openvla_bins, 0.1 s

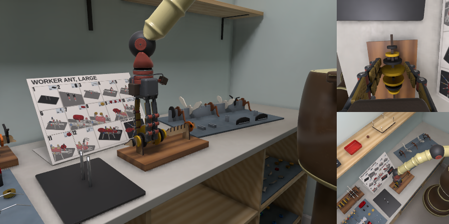R -78 66 800, 0 97 23, -67 -17 72, 58. Base. Camera 338, 0 -97 -23

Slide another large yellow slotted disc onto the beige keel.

128 129 128 128 128 128 103 128 128 128
